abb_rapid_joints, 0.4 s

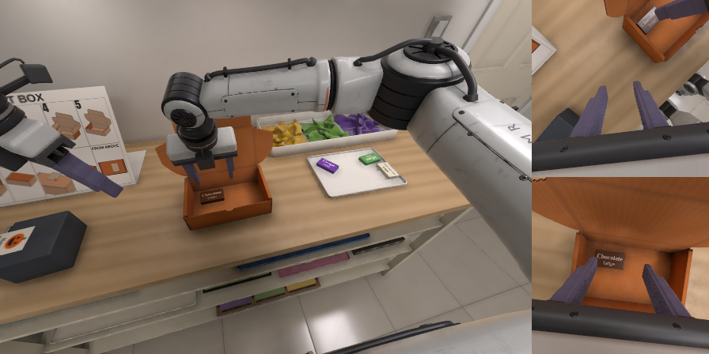R joints 101 5 -100 82 82 -78 76, 539 40 959, 34 1 -94, 4 -100 0, 77. L joints 117 58 -107 102 108 -78 9, 484 253 1025, 14 -22 -97, -56 -82 10, 44. Torso joints 355. Base. Camera 149 -16 1326, 69 -15 -71, -22 -98 0
T_ROB_R: MoveAbsJ [100.8,4.9,-99.7,81.9,82.3,-77.6,76.3], vmax, fine, tool0;
T_ROB_R: g_MoveTo 77.1;
T_ROB_L: MoveAbsJ [116.6,58.4,-106.7,102.4,108.2,-78.5,8.7], vmax, fine, tool0;
T_ROB_L: g_MoveTo 44.2;
Set_torso [354.9];
Set_base [0.0,0.0,0.0];

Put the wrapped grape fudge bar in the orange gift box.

T_ROB_R: MoveAbsJ [103.6,29.0,-100.8,103.9,81.3,-78.1,76.6], vmax, fine, tool0;
T_ROB_R: g_MoveTo 84.1;
T_ROB_L: MoveAbsJ [116.6,58.3,-106.7,102.4,108.3,-78.6,8.8], vmax, fine, tool0;
Set_torso [353.9];
